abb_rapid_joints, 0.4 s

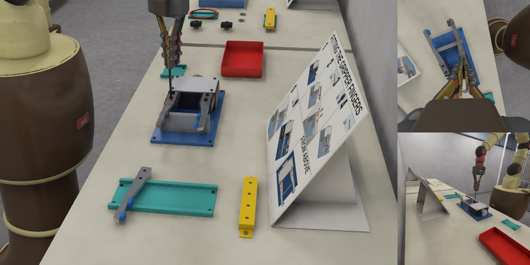R joints -6 -18 55 96 0 46 100, 459 47 177, 0 0 -100, -100 7 0, 4. Torso joints 258. Base. Camera 984 -1097 691, -32 80 -50, 93 36 -1
MoveAbsJ [-6.2,-17.6,55.1,96.5,-0.1,45.8,100.3], vmax, fine, tool0;
g_MoveTo 3.9;
Set_torso [257.6];
Set_base [0.0,0.0,0.0];

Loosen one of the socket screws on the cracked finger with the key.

MoveAbsJ [-6.0,-17.4,55.4,96.5,0.0,45.4,100.1], vmax, fine, tool0;
g_MoveTo 0.0;
Set_base [0.1,-0.2,0.0];
